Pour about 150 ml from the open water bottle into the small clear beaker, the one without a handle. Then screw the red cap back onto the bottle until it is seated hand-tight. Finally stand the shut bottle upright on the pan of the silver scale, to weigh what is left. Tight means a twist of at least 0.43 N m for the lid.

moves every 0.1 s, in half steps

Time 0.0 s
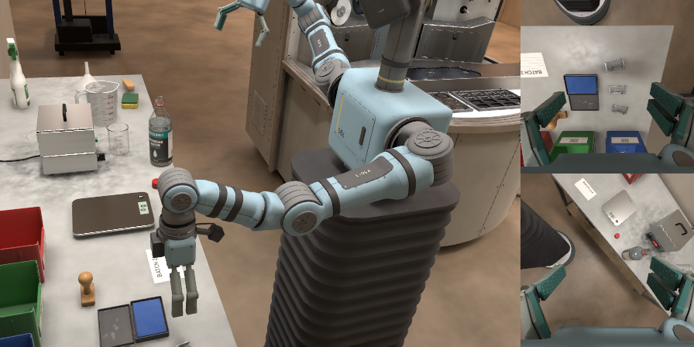C532 R493602595468590470409480537120e551592627 L477674416500600500533500406120e531634435

hold
R501500497
R497504490496496497500
R496512478495492494500
R493520463491486491500
R494526447485482487500
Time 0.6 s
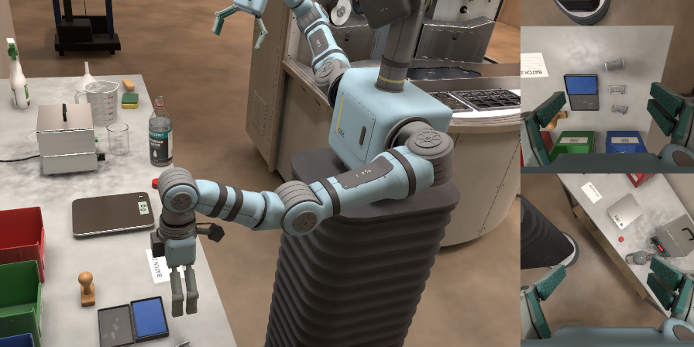C532 R492604591474590465407485532120e549592627 L477674416500600500533500406120e531634435

R494532434478478482500
R494540420469476477500
R497542412463478474500
R502542403456480468500
R504542398448484463500
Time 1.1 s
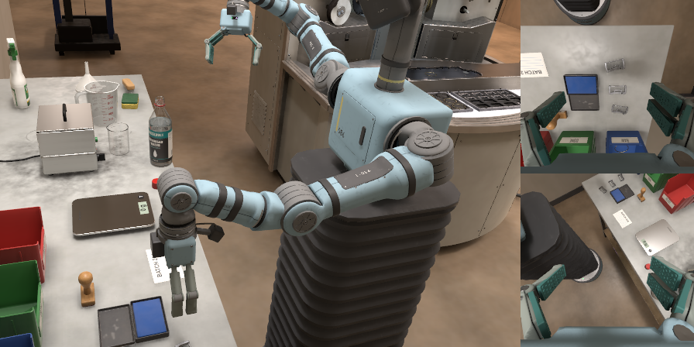C532 R491615570502580440402513514120e541593625 L477674416500600500533500406120e531634435

R500538400444492458500 L502500499
R495534407441504453500
R482536418440518449500
R465544428440532445500
R439568443448550448500
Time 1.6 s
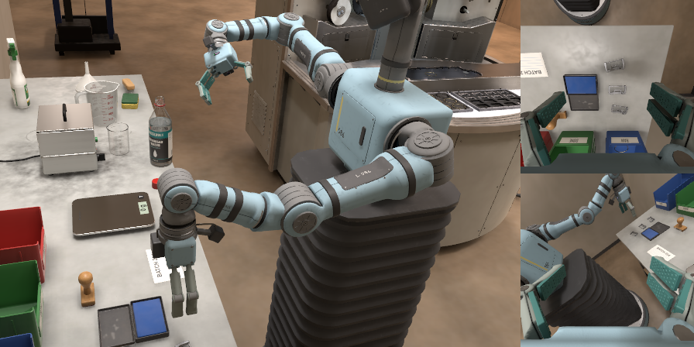C532 R489625547522534409417556501120e531601623 L477674416500600500533500406120e531635435

R411610459463572456500e494582505
R400642482489582477500e509586509
R402656504513582498500e526582512
R412644521530578516500e529576508
R421620534539572525500e531566505
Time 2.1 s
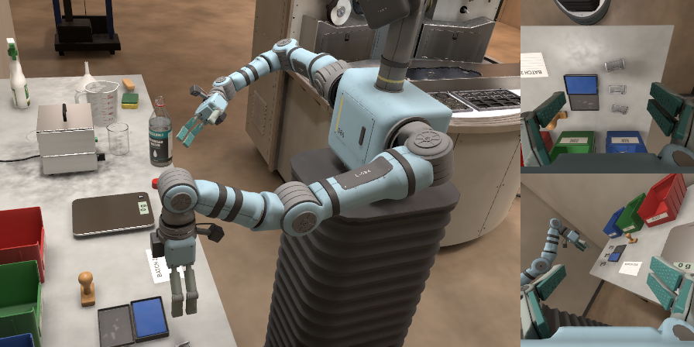C532 R468658544466523409439568540120e535622626 L477674416500600500533500406120e531635435

R432594549541568529500
R443574561541566529500
R457554572540566527500
R472536583539566525500
R488520588536562523500
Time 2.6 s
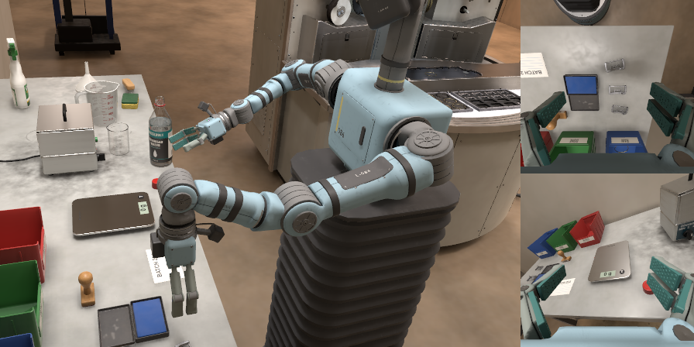C532 R455676560418533453463533587120e544638625 L477674416500600500533500406120e531635435

R501508593531560518500
R513500590528558515500
R522494585524554513500
R529492582520550510500
R531490572518544509500
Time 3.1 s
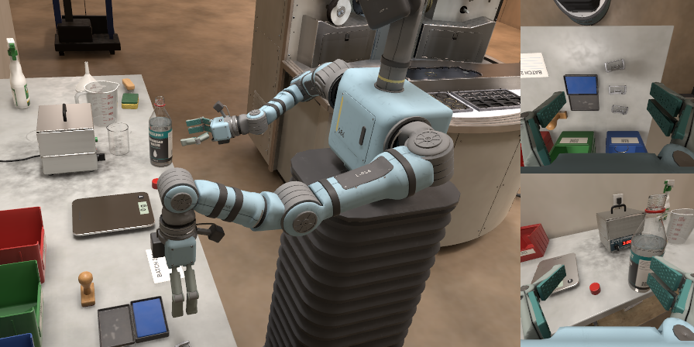C532 R458677582404527503505508600120e552646624 L477674416500600500533500406120e531634435

R533490562514540506500
R528492549510532506500
R525492537507526505500
R517494525505518502500
R509496513
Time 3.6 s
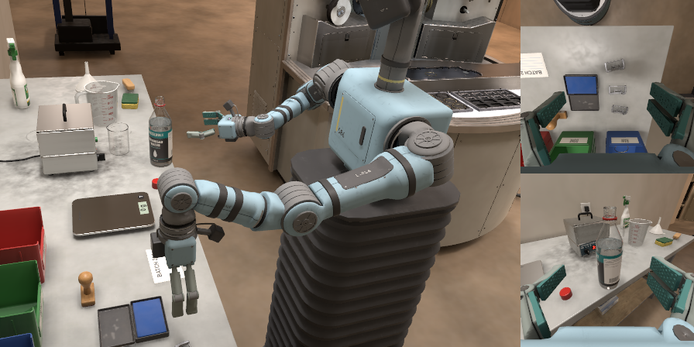C532 R465675594407522529530500595120e557651621 L477674416500600500533500406120e531634435

R503498505501504502500
hold
hold
R484514503500500500492
R467532510499500498500
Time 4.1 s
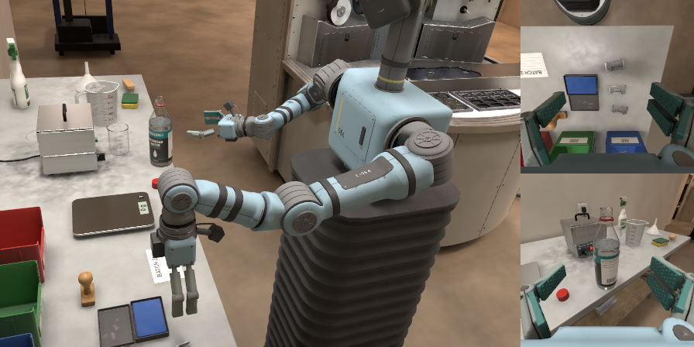C532 R464676594407522531531500595119e558653620 L477674416500600500533500406120e531635435

R452548515
R442556517498500496500
R440560518497498495500
R441558520
R444552518498498496500
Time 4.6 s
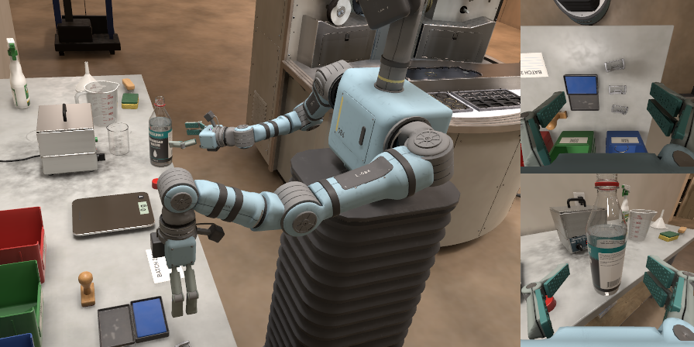C532 R449690599408524531531500595112e555666609 L477674416500600500533500406120e531635435

R448544517498500496500
R450538516
R454532516
R460526513
R464518513
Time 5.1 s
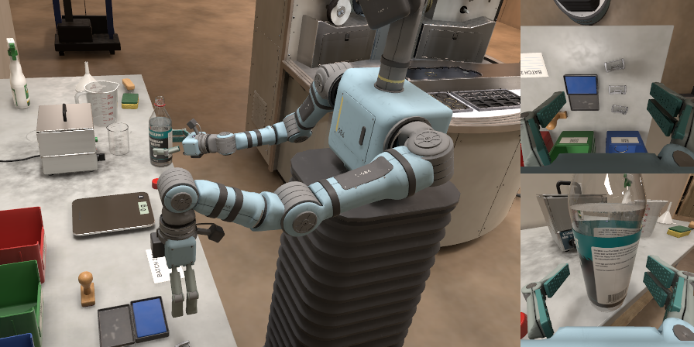C532 R436699603408525530532500595112e546672600 L477674416500600500533500406120e531635435

R469514510
R478512509
R489506505
R496502502
hold
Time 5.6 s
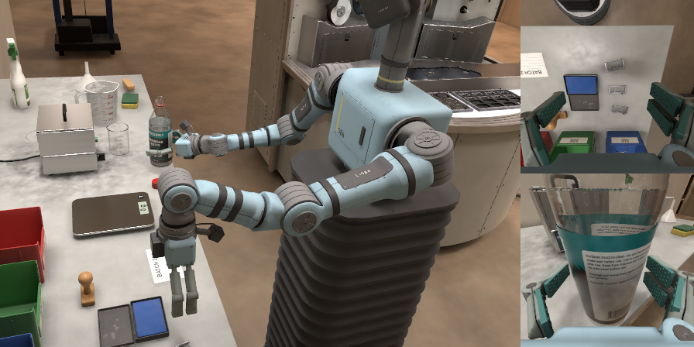C532 R431702605408525530531500595112e541673596 L477674416500600500533500406120e531635435

hold
R500500500500500500460
R500500500500500500460
R500500500500500500460
R501500502500500500463
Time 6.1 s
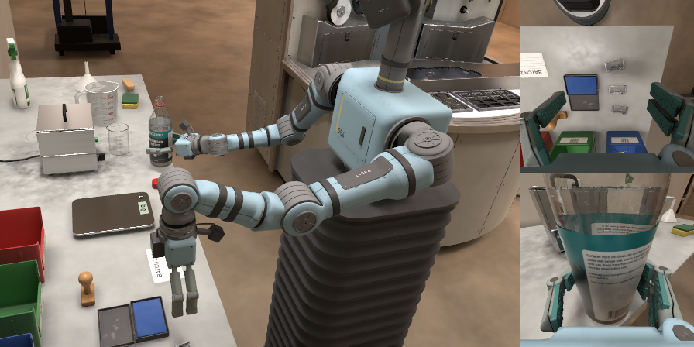C532 R431702605408526530531500595073e541673596 L477674416500600500533500406120e531635435

hold
hold
R500496500
R499486503 L499502507504494500500
R498470505 L500504513511490499500
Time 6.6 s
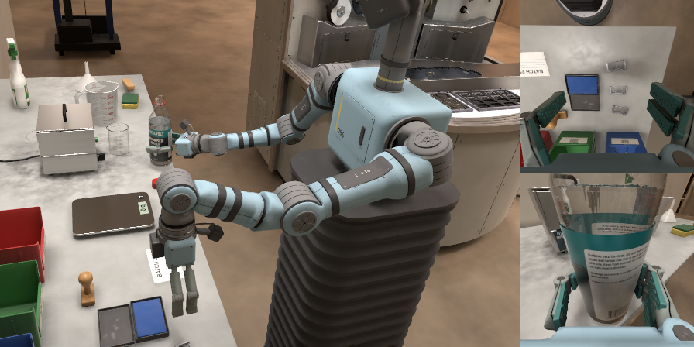C532 R430701606408526530532501595069e541673597 L476674417500600502536502407120e531634435

R497452504499500503504 L503506519518484500500
R497440499495500504500 L506508522522480500500
R496440491490494507500 L506508526524478499500
R494450483485490510500 L505508529525476497500
R490480480481486511500 L505504529527474496500
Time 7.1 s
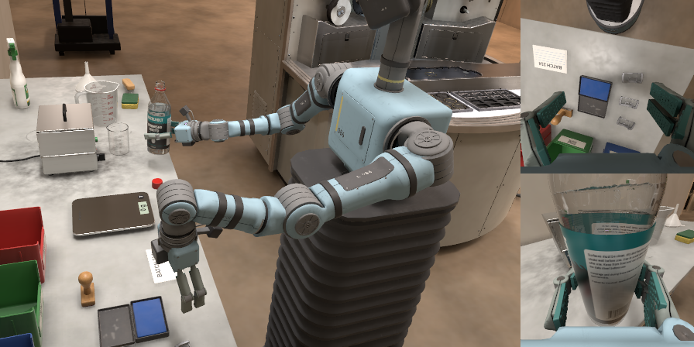C532 R429689604406524524527510596069e541667604 L477676424500598521553518417120e532634432

R490504480478486511500 L503502530529474495500
R489516483476486510500 L503500530529476495500
R491518482475486508500 L504498527528476493500
R487514482477486507500 L508496525530474492500
R482508482478486506500 L508494525530474492500
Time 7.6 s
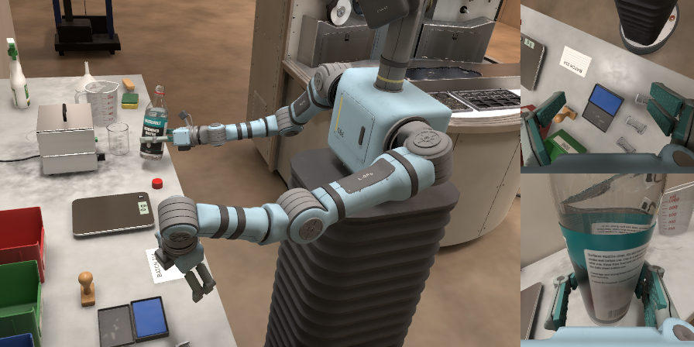C532 R424693600402519507513532594070e540668602 L477676431498590544571533438120e533635429

R478502482478484504500 L507494523529476490500
R474496484477486502500 L506494522528478489500
R473494486479488502500 L504492518524482490500
R478500491483490497500 L504492513519484493500
R480502492486492494500 L505492511519486493500
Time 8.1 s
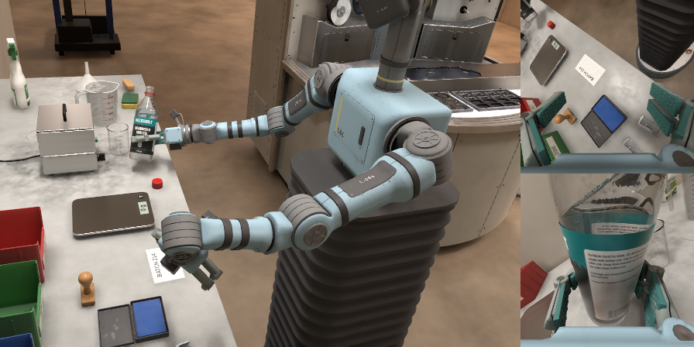C532 R417693596402518492502549587070e533667599 L478674436495579561583536459120e535636427

R480498486485492492500e471492487 L508492512521486492500e509508491
R475492477481490489500 L507488514524482490500
R473506471481488485500 L510494515528480489500
R467490460481486485500 L507484514530478488500
R472492451484486481500 L507488514530478488500
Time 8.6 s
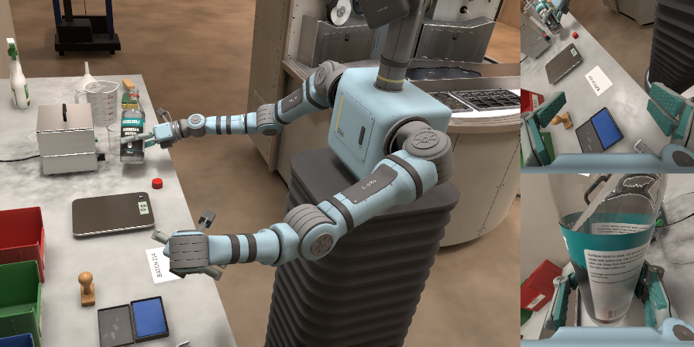C532 R410693588406526478499563578070e523665594 L479672440490565575592534482120e538640424

R476488447484488481500 L507492514530478488500
R482490453482490482500 L506492513530478488500
R488496466480492483500 L503492512529478490500
R493500477479496484500 L503492514529478490500
R497502484480498486500 L503494514530478488500
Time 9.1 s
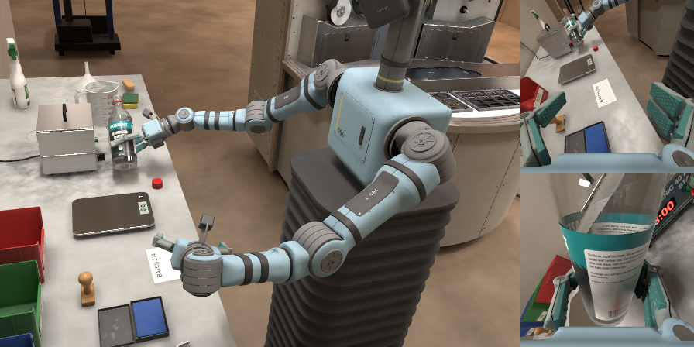C532 R405693578413536466505576565070e514660589 L479670444480547586596526509120e543649423

R499502489481498489500 L503494514528478489500
R501500493482498491500 L502492513527480491500
R501498493483500493500 L503492512527482491500
R502496495483500493500 L505492511524484490500
R502496495485500496500 L507492510522486491500
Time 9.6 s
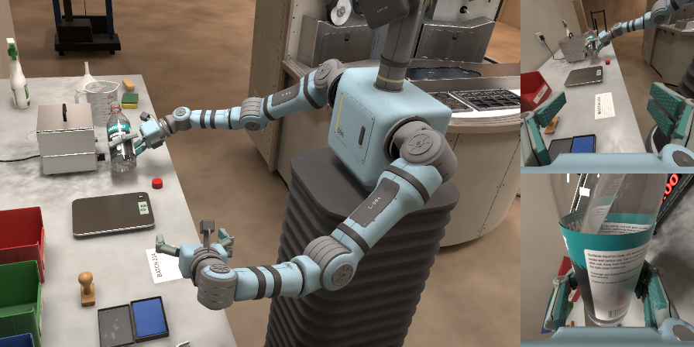C532 R405693576416536459511585552070e511657587 L479668447468530590595512530120e550657423

R503494496488500497500 L507492510521488492500
R504496498490500498500 L506492508519490493500
R502496499492500497500 L508492507515492495500
R502494499496500500500 L507492505513494496500
L506494504512494497500
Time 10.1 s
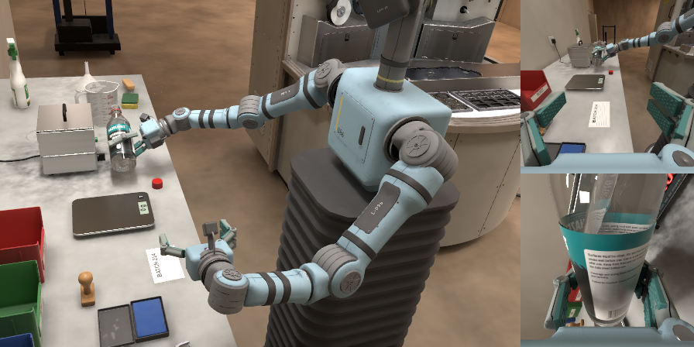C532 R405693576417533456512589545070e509656586 L480666449462520590592501538120e555663424

L505496502508496498500
R502496499500500500500
hold
hold
hold
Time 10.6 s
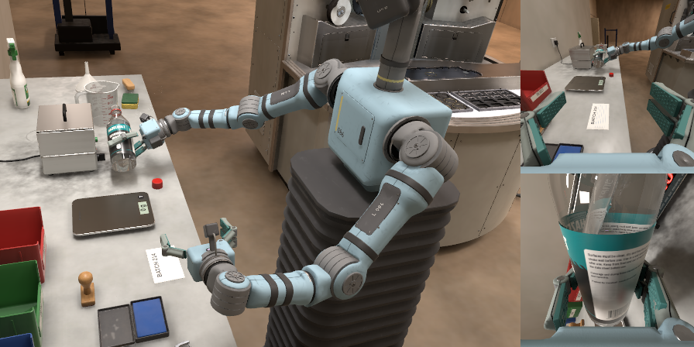C532 R405693576417533456512589545070e509656586 L480666450461518590592500540120e556664424

hold
hold
R504494500 L506496499
hold
hold
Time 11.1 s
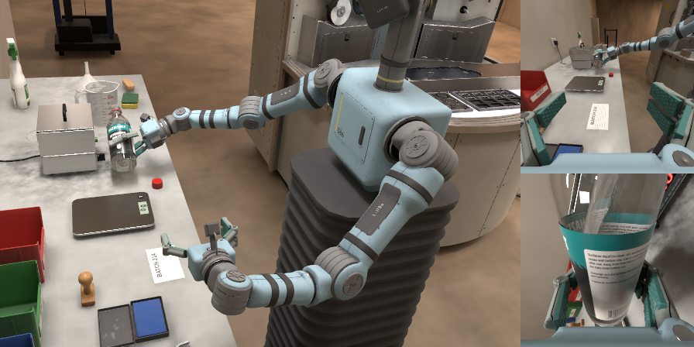C532 R405693576417533456512589545070e509656586 L480666450461518590592500540120e556664424

hold
hold
hold
hold
hold
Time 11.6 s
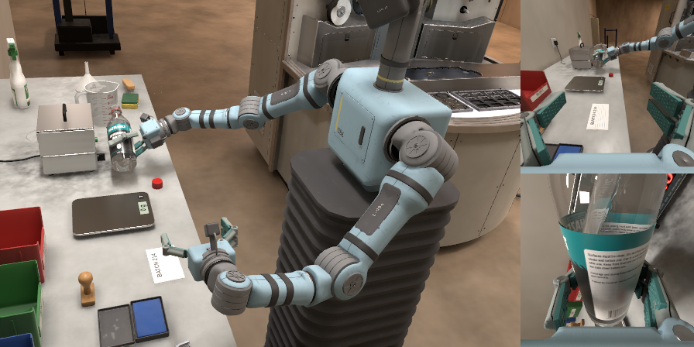C532 R405693576417533456512589545070e509656586 L480666450461518590592500539120e556664424

hold
hold
hold
hold
R505498496495500498500
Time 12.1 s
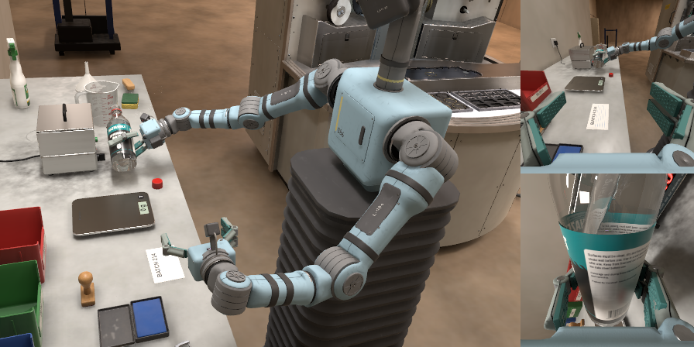C532 R405693576417533456512589544070e509656586 L480666450461518590592500539120e556664424

R506500490489500496500
R506504490484500494500
R506504490484500494500
R505496493481500494500
R504486494481500494500
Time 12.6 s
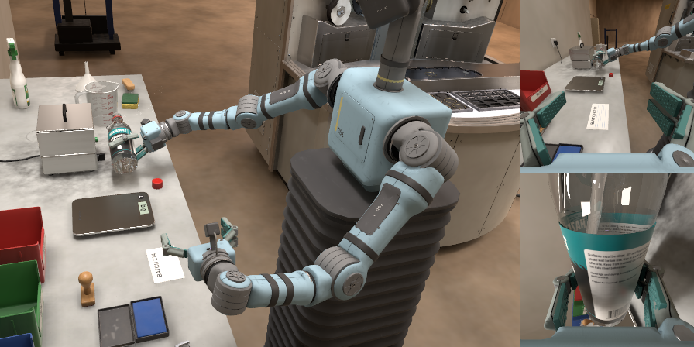C532 R406694573418530451517594529070e508655585 L480666450461518590592500540120e556664424

R503480496484500494500
R503482496489500496500
R504484498495500498500
R502490499497500499500
R503492501
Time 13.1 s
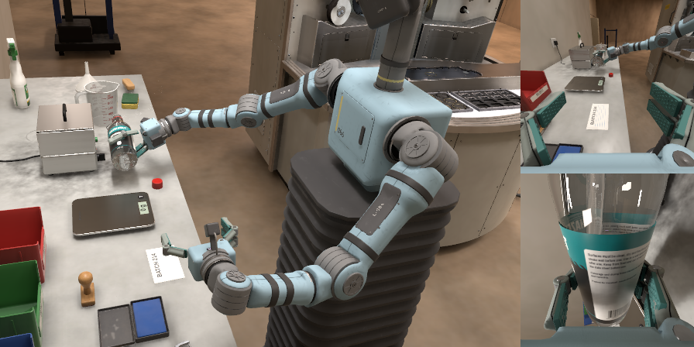C532 R406691573419528449520596522070e508654586 L481666450461518590592500539120e556664424

hold
R502494499500500500500
hold
R502494499
R502494499500500500500
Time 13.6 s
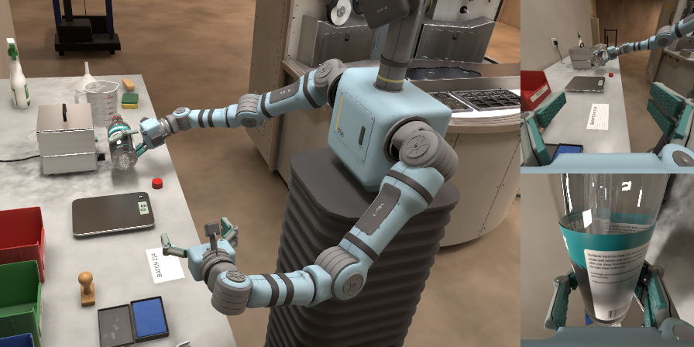C532 R406691573419528448520596521070e508654586 L480666450461518590592500539120e556664424

hold
R502492499
R503494501500500500500
R503494501
R502494499498500501500
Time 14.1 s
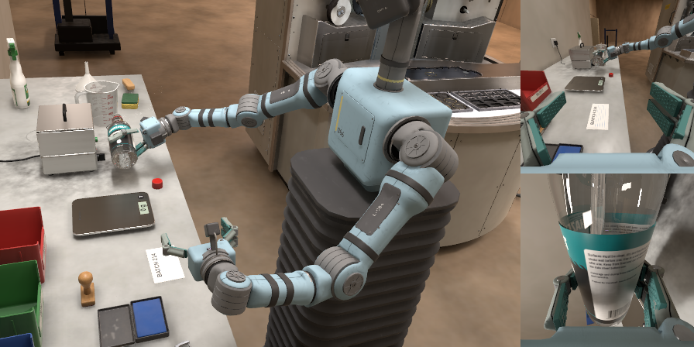C532 R407690573419528448521596520070e508654586 L480666450461518590592500539120e556664424

R502494499
R502494499
R503494501500500500500
hold
R502494499499500498500
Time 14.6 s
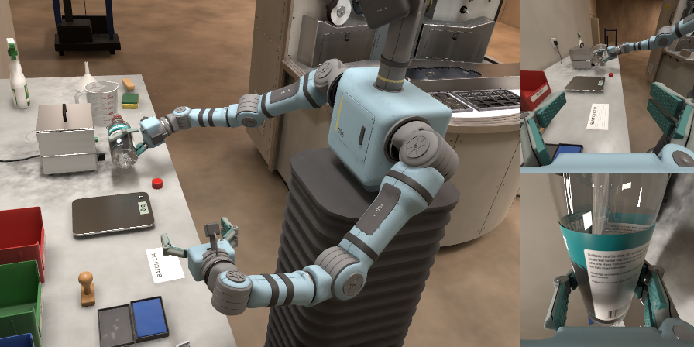C532 R407689573419528448521596519070e508654586 L481666450461518590592500539120e556664424

hold
R502494499
R502494499
hold
R502494499498500501500
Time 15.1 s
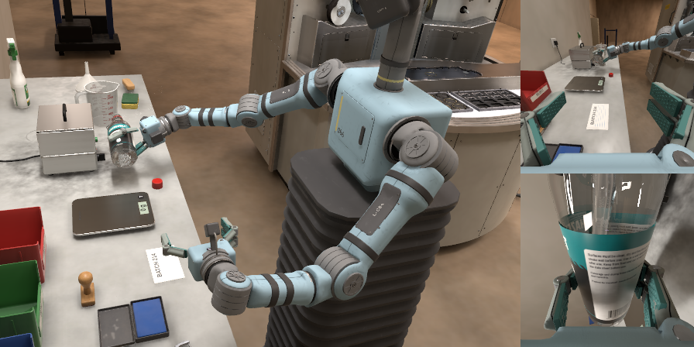C532 R407689573420528448522596518070e508654586 L481666450461518590592500539120e556664424

hold
R502494499
R503494501
R503494501500500500500
hold
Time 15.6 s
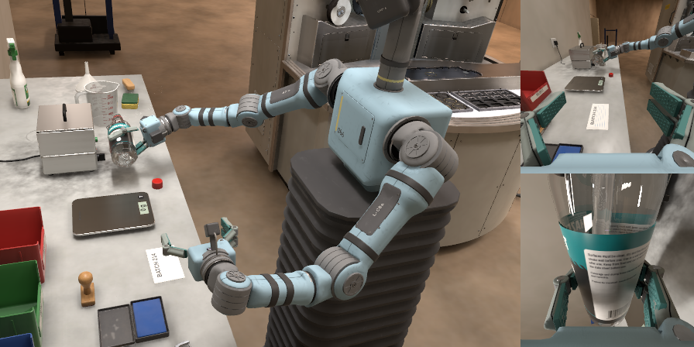C532 R407688573420527447522596517070e508654587 L481666450461518590592500539120e556664424

R502494499
R502494499500500500500
hold
hold
R500494500500500500500
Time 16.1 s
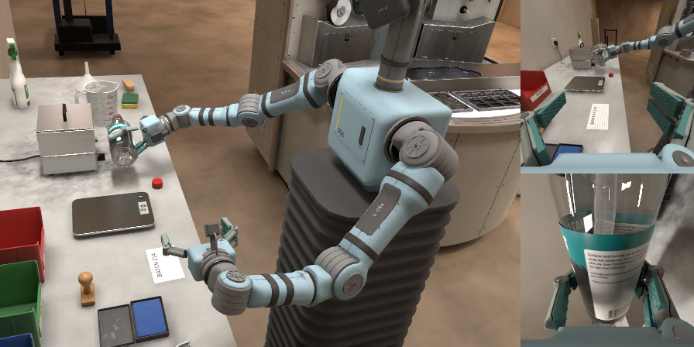C532 R407688573420527447522596516070e508654587 L481666450461518590592500539120e556664424

R500496500
R503506501507500501500
R503520501516500506500
R501530502521500507500
R500532504524500508500
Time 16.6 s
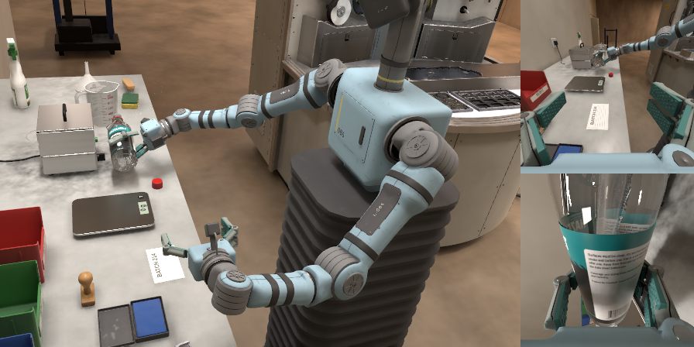C532 R407693573419529450518595526070e508655585 L481666450461518590592500540120e556664424

R499520507523500506500
R498502505516500506500
R499494503508500503500
R503494501
hold
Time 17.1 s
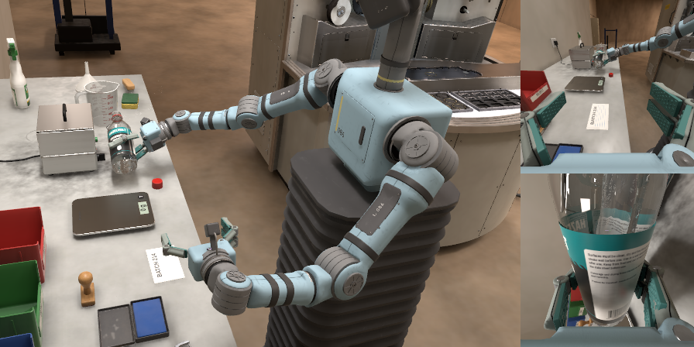C532 R406694574418532453515592536070e508655585 L481666450461518590592500539120e556664424

L502500499
hold
hold
hold
hold
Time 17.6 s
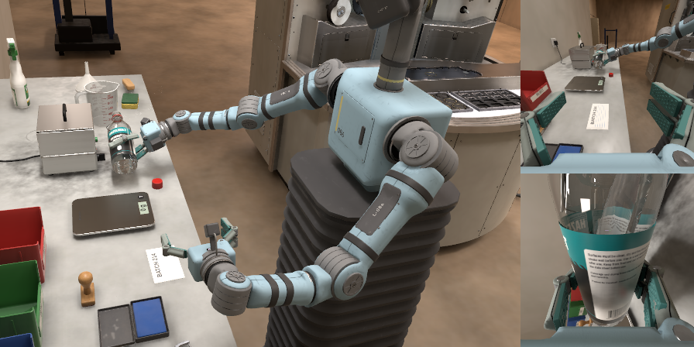C532 R406694574418532453515592535070e508655585 L480666450461518590592500539120e556664424

hold
hold
hold
hold
hold
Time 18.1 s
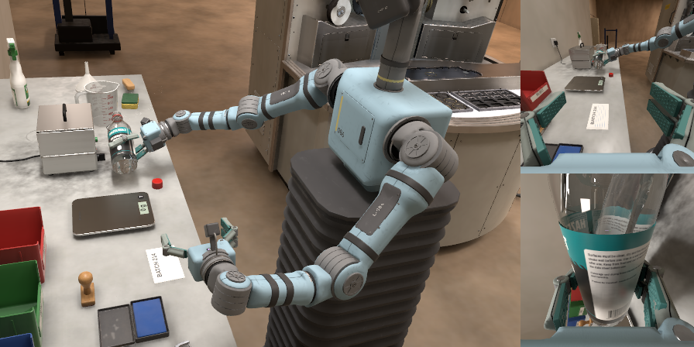C532 R406694574418532453515592535070e508655585 L480666450461518590592500539120e556664424

hold
hold
hold
hold
hold
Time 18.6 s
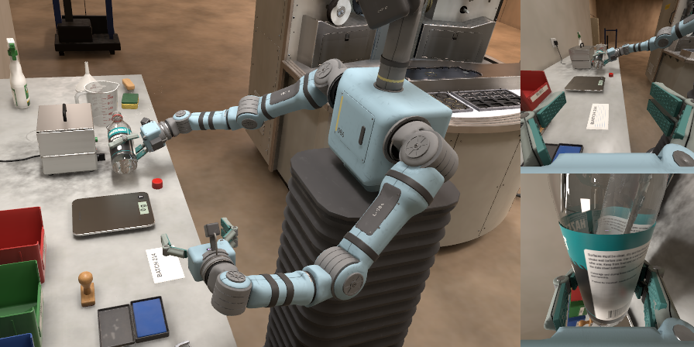C532 R406694574418532453515592535070e508655585 L480666450461518590592500539120e556664424

R501496502509498500506
R502494504517498503500
R502490504524496504500
R503484501528496507500
R505476496530494512500
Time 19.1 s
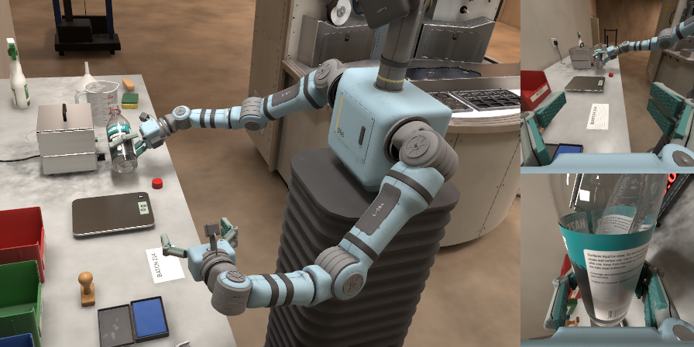C532 R406693574418538457512584552070e511657587 L480666450461518590592500539120e556664424

R508472489532492515500
R515468475531488518500
R521464461529484519500
R534470441522478518500
R545476424515472517500
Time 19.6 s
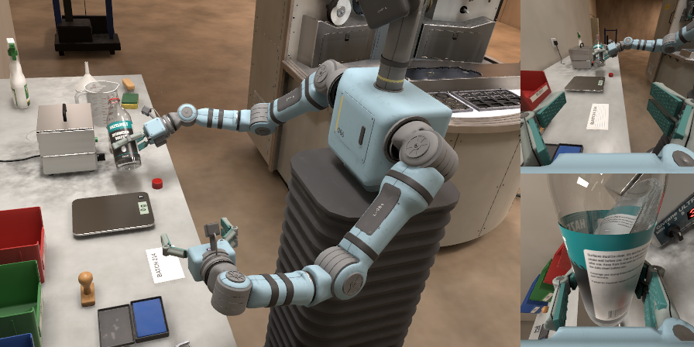C532 R411686565418536456491568573070e518663590 L480666450461518590592500539120e556664424

R554488411507466514500
R561496406503460512500
R560500404503460510500
R556498406503460512500
R549498409504462513500
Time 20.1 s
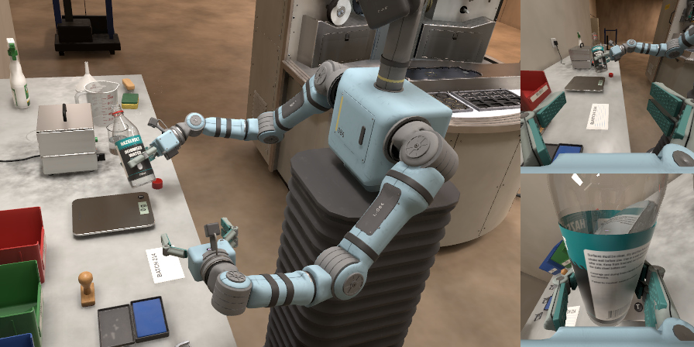C532 R425685541432530433461561568070e524669588 L481666450461518590592500539120e556664424

R542498413504462513500
R534496414503464516500
R528494413504464518500
R527492413505464520500
R527490418505466520500
